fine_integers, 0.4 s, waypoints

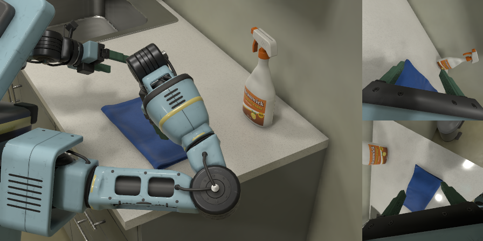R 376 -416 161, 36 -14 -92, -93 5 -37, 90. L 577 -205 153, 58 -64 -50, -30 -74 60, 90. Camera -677 -712 1007, 76 20 -61, 26 -97 1
37644,-41588,16146,-19858,21396,-5339,8985,57748,-20458,15318,22273,-711,8987,8986

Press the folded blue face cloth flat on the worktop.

37561,-41521,16197,-19891,21418,-5284,8985,57667,-20388,15418,22264,-713,8974,8986
